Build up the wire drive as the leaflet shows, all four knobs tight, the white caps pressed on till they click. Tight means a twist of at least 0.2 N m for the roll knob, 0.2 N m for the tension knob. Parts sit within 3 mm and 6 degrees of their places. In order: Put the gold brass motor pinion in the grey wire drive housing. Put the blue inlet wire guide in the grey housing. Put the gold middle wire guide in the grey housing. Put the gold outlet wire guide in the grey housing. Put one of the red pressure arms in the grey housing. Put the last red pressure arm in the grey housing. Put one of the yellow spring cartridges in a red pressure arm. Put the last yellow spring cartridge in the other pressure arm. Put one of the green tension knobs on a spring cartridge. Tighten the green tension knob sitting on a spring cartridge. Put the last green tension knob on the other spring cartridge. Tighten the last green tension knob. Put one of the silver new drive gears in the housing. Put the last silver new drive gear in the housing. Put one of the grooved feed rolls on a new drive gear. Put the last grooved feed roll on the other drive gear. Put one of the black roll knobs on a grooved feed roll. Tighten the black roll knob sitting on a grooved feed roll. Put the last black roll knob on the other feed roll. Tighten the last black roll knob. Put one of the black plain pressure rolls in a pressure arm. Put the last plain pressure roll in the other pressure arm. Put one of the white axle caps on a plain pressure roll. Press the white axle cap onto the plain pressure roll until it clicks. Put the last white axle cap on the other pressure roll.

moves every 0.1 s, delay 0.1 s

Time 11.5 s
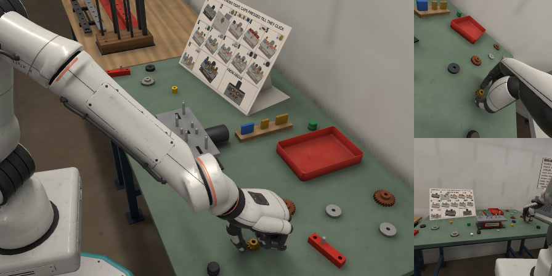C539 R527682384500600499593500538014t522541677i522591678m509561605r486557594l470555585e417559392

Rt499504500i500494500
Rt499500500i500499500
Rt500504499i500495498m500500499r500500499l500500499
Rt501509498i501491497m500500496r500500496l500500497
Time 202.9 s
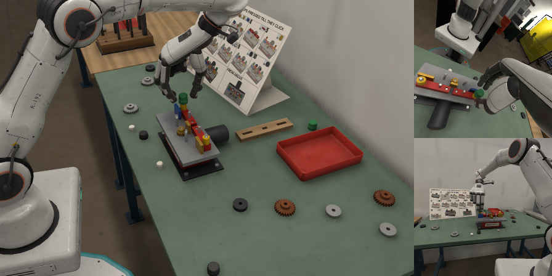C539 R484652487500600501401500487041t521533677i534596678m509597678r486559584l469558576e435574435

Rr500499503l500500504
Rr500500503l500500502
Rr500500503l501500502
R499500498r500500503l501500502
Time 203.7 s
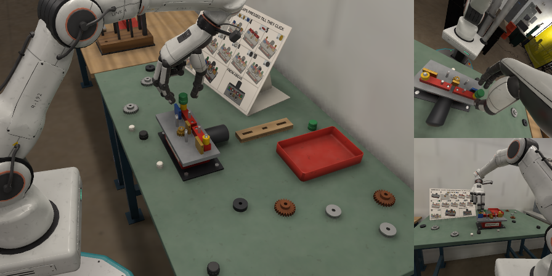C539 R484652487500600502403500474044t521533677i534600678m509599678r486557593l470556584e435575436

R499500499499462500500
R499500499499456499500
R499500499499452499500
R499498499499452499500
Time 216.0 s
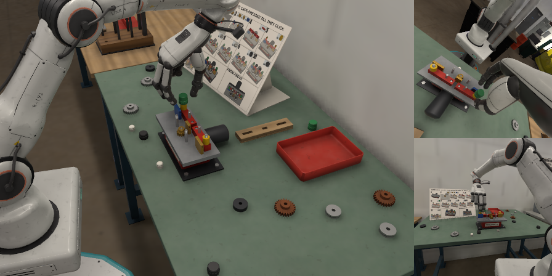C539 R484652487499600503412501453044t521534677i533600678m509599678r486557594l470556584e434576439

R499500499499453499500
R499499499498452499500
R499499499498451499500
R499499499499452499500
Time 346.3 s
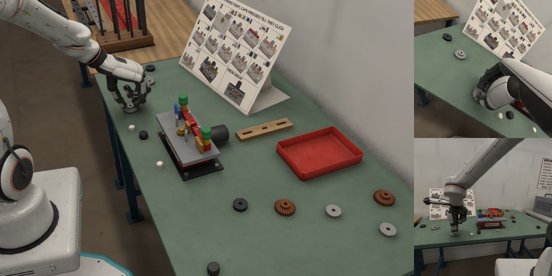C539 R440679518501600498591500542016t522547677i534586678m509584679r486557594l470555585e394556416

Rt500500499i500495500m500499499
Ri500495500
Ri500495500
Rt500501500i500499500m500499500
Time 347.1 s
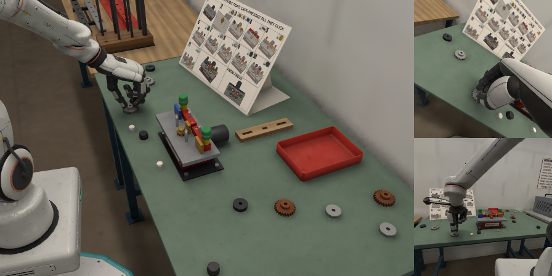C539 R440679518501600499591500542010t521549677i534580678m509582678r486558591l470556582e394556416

Rt500504499i500497499m500497499r500500498l500500498
Rt500501500i500499500m500499499r500500501l500500501
Rt500498500i500502500m500501499r500500502l500500502
R499500499t500498500i500503500m500502500l500500502
Rt500497500i500503500m500503500
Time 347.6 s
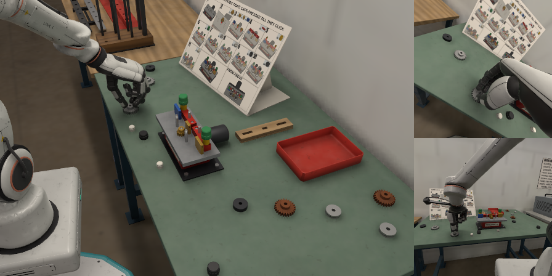C539 R440679518501600499591500542010t521549676i534579678m509582678r486557590l470556581e394556416

R500500499t500497500i500503500m500503500
Ri500504500m500503500
hold
Ri500504500r500500501l500500501
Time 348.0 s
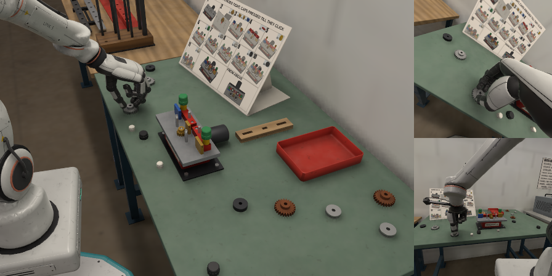C539 R440679518501600498591500542017t521546676i534583678m509586678r486557591l470556582e394556416

R501500499r500500502l500499502
R501501500r500500502
Rr500500502
R500500499l501500501
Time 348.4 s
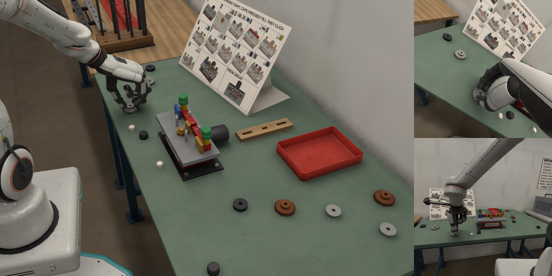C539 R440680518500600498591500542020t521546676i534587678m509587678r486557592l469556584e394556416

Rt500501500
hold
Rt500502500i500498500m500497500
Rt500499500i500496500m500495500
Ri500495500
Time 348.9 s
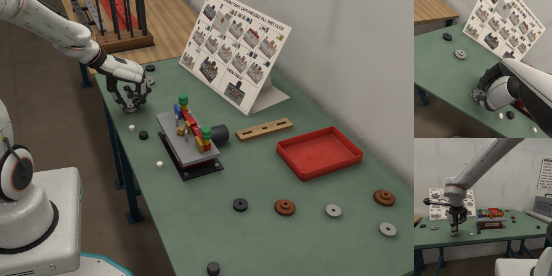C539 R440680518501600498591500542018t521546676i534586678m509585678r486557594l470555585e394556416

Ri500495500m499500500
Ri500495500
Ri500495500m500501500
Rt500502500i500499500m500498500
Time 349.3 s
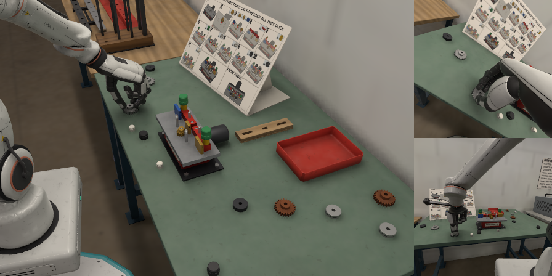C539 R440680518501600499591500542016t521545676i534580678m508584678r486557594l470555585e394556416

Rt501506499i499498499m500496499r500500498l500500498
Rt501507498r500500496l501500496
R500498499t501508499i499496499m500496499r500500496
R500493499t501508498i499496498r500500496l501501496
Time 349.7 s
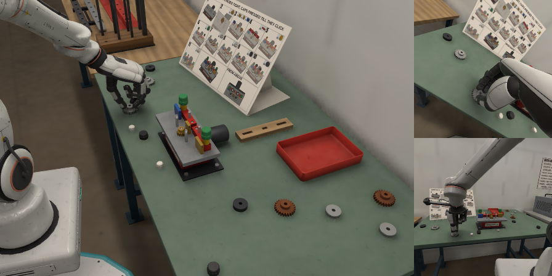C539 R440680518501600498591500542013t521546676i534580678m509582678r486557591l470556582e394556416

R501486498t500505499i499496499m500498499r500500496l501501496
R504478493t500503499m500499499r500500496l500500497
R508471487500501500500t500502500i500499500m500498499r499501497l500501497
R513470480t500503499r499501498
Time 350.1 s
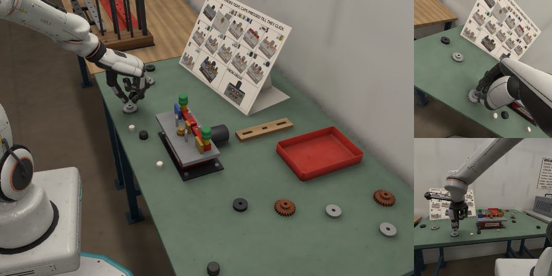C539 R441672516501600499591500542004t522553675i533576677m509579677r486557586l470556577e393555412

R516472475t499499502i501498501m500498502r500500508l500499508
R518473472t499499502m500498502
R519474473t499500502i501498501m500497501r500500507
R521476473500501500500t500505500m500496500
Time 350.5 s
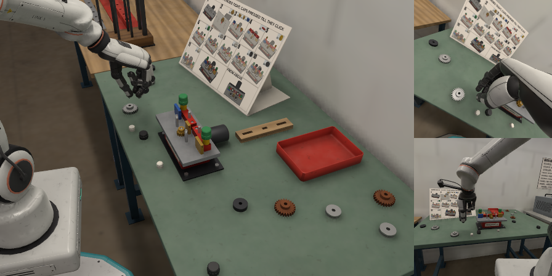C539 R448660505500600499591500542001t521553677i534574678m509576678r486557593l470555584e390554398

R523478471t500506500
R524483469t500502499i499499499m500499499
R524490469499501500500t501507498i499496499m500497498r500500498l500500498
R526493469t501512496i498494498m500494497r500500496l501500496
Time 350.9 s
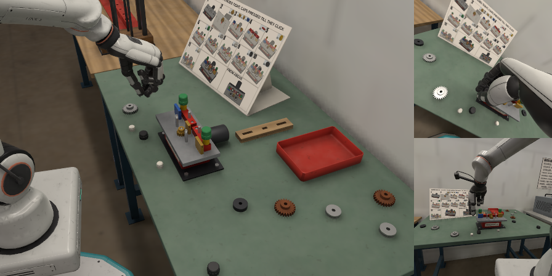C539 R458652493500600500591500541000t521557676i533573678m509573678r486557593l470555585e384556387

R528492468499501499500t502515495i498493497m500493497r500500496
R529492469r500500496l501501496
R529495471499501499500r500500496l501501496
R529499477t501512496r500501496
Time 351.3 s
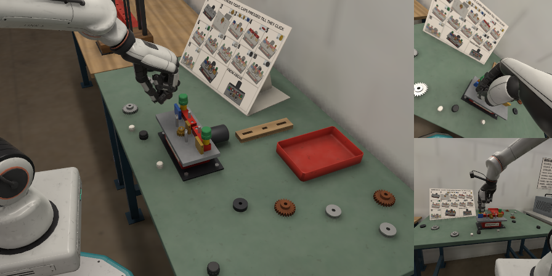C539 R470649479500600499592500540000t521560676i533572678m509572677r486557588l470556580e377557385

R527503484r500501496l500501497
R522504491500501499500r500501496l500501497
R515504496r499501496l500501497
R507502498r499501497l500501497
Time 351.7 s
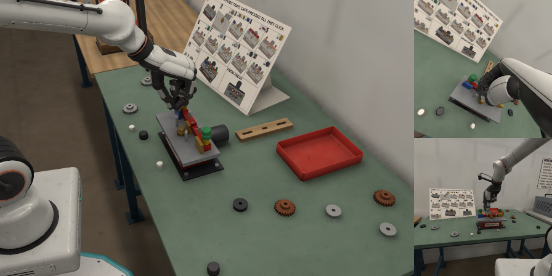C539 R480650473500600499592501539000t521560676i533572677m509572677r486558583l470558575e377556389

Rr499501497
Rr500502498l500501498
hold
Rr500502499l500501499
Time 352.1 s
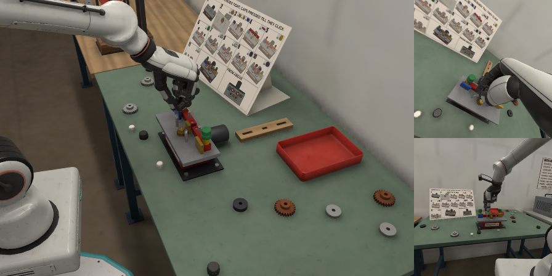C539 R481651473500600499592500539000t521560676i533572677m509572677r486559580l469559573e378556390

hold
Rt501510497i499498500m499495497
Rt500492502i503518505m498489489r499500500
Rt499468505i500541505m497481465r500499502l501499502
Rt496442503i493562501m498485444r500498505l500500504
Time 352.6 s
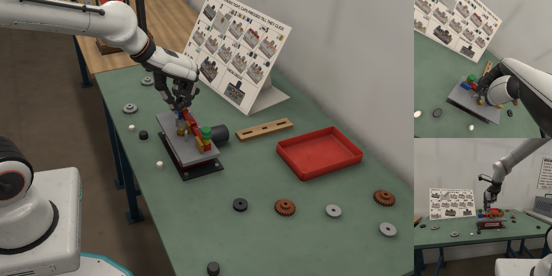C539 R481651473501600499592500539000t522555677i535583681m508567671r486560579l469560572e378556390

Rt498447500i488553495m500500445r500496510l501497509
Rt502464496i490532494m502506470r500498510l501497509
Rt502477495i494514496r500499507
Rm501503496r500501504l501499504
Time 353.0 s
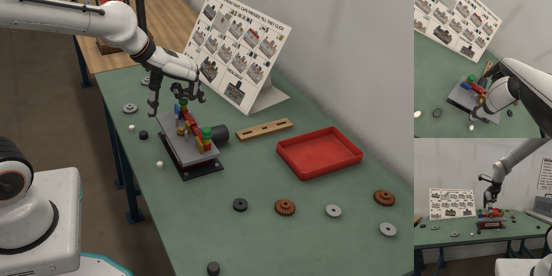C539 R481651473501600499592500539085t521495678i523645678m508559609r486557590l469556582e378556390

Rt500492498i499502499r500500503
hold
hold
R493498500500498500500t500505502i499495501
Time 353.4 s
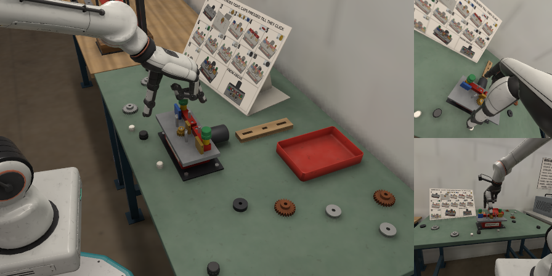C539 R481651473501600499592500539097t521484675i522645677m508562606r486557594l470555585e378556390

R485496502500496500500t500511501i499490500
R475495507500493500500t500511501i500491500
R470496513500491500500t500511500i500493498
R469501521500490501500i500492499
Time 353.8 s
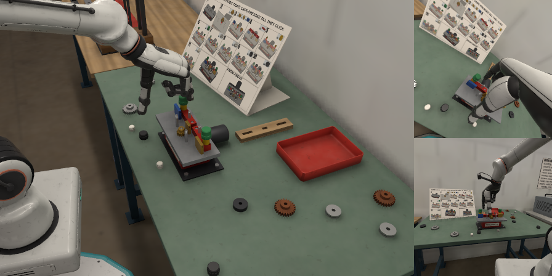C539 R474649476501600499589499546080t521496678i521633678m508562606r486557594l470555585e375557386

R471506529500491501500t500505499i501488500
R471510533500491501500t500509500i501486501
R471510534500491502500t500512500i500487499
R472508534501492502500t500511500i500488493
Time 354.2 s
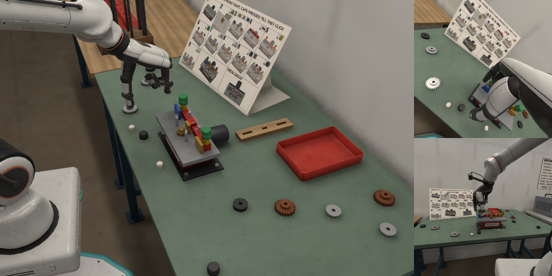C539 R461652488502600498582499558064t521506677i521619678m508562606r486557594l470555585e378557384

R474508534501492501500t500510500i501488485
R475512532501492501500t500509499i502488481
R476518530501493501500t500509494i502490487
R479524528501494501500t501510486i502491494
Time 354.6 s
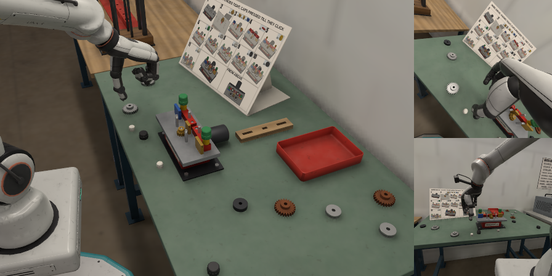C539 R450657503502600498574500567041t521519676i523601660m508562606r486557594l470555585e385555389

R481529527502494501500t501509483i501498498
R483530524502495501500t501508484i500497499
R484528520501496501500t501510491
R489520514501497501500t499500503i500498500m500500499r500500499
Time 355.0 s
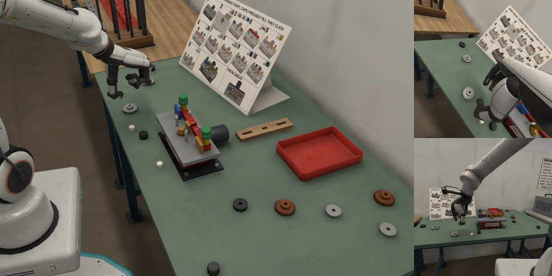C539 R442669514501600498569501573026t523531657i524596656m508562606r486557594l470555585e390554400

R494512508t500501503i501496499m500500496r500500496l500500497
R497505503502499500500t500501498i500499500m501500500r500501500l499500500
Rt501503495m500500501r500500501l500500501
hold
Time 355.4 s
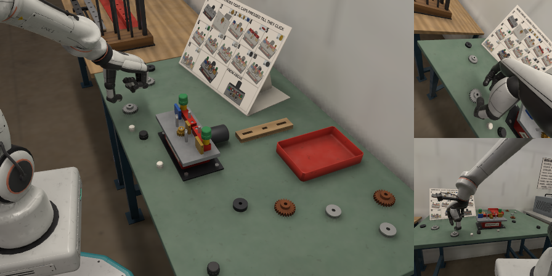C539 R439674518501600499567500574021t523535656i524594656m509562604r486557593l469555584e392554406

Rt501503499
R501501499i500498499m500500499r500500499l500500499
R501506499t500501500i500500501m500500501r500500501l501500500
R501513499t500502500i500498500m500500499r500500499l500500499
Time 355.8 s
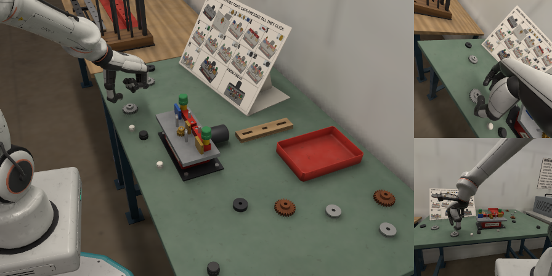C539 R439674518501600499567500575019t524538654i524594656m509562605r486557593l470555584e392554406

R502516498i500500501m500500501r500500501l500500501
R503516498i500498499r500500499l500500499
R502514498i500500499r500500501l500500501
R501511499i500500499
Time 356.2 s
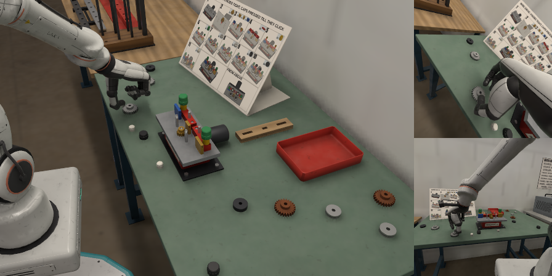C539 R440681518501600499567500575017t524539654i524593656m509561605r486557593l470555584e394555410

R500506499i500500501
R501504499i500500501
hold
Rl501500499
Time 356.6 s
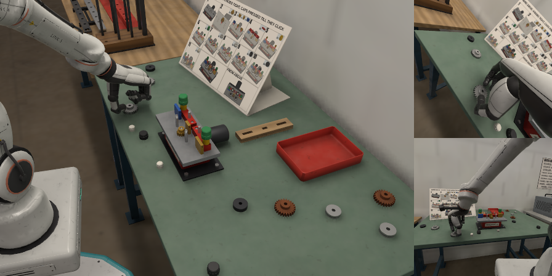C539 R440685518501600499567500575017t524540654i524594657m509562605r486557594l470555585e395555413

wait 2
R500500499
R500501499
R500502499
hold
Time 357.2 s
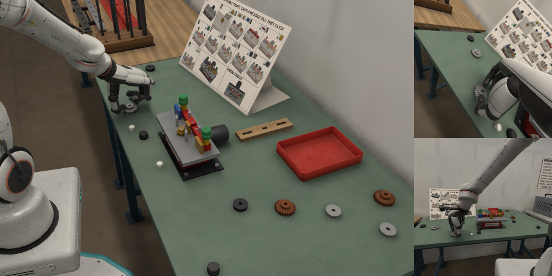C539 R440685518501600499567500574017t524540654i524594657m509562605r486557594l470555584e395555413

R500500499
hold
hold
R500501499
hold
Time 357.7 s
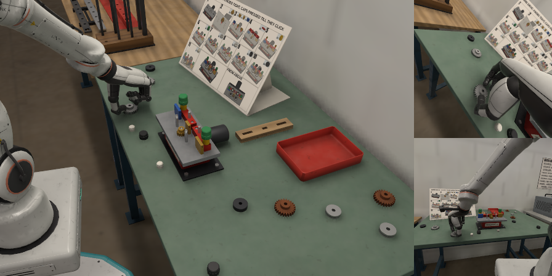C539 R440685518501600499567500574017t524540654i524594657m509562605r486557594l470555584e395555414

R500501499
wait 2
Rt500501500i500499500r500500499
Rt500503499i500496499m500500497r500501497l500500498
Rt501505499m500499495r500500496l500500496
Ri501496499r500500496l501500496
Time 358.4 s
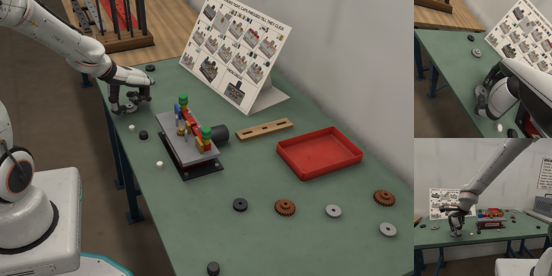C539 R440686518501600499567500574015t524540654i524592656m509562605r486557593l470555584e395555414

Rt500499501i500502501m500501503r500500502l500500502
Rt500497501m500500503r500500503l500500503
R500499499i500499502m500501504r500500504l500500503
Ri500496501
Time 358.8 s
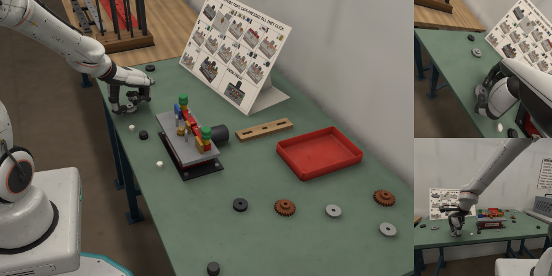C539 R440686518501600499567500574013t524542655i525591656m509561604r486557592l470555583e395555414

Ri500495500l500500501
Ri500494500
hold
Ri501495500
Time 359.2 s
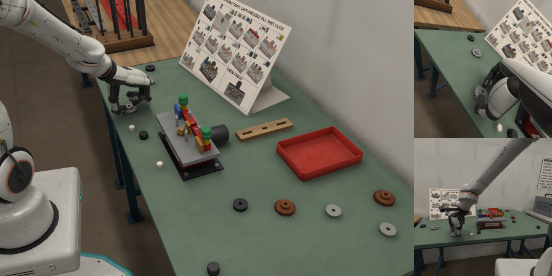C539 R440686518501600499567500574013t524540655i525587657m509562605r486557594l470555585e395555414

Ri501495500
Ri501495500
R500498499t500503499i500499499r500500499
R500496499t500506499i500499499m500500497r500500497l500500498
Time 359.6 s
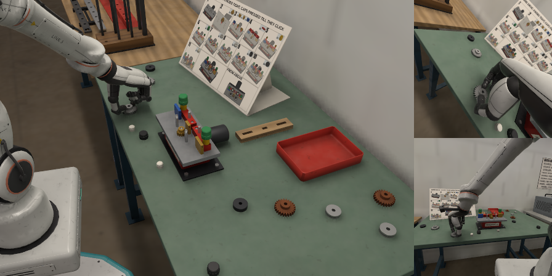C539 R440686518501600499567500574010t524540655i526581657m509562605r486557594l470555585e395555414

R500494499t500507498i500498498m500499495r500500496l501500496
R500493499r500500496l501501496
R500493499i500496499m500500495r500500496l501501496
R500492500m500500495r500500496l501501496
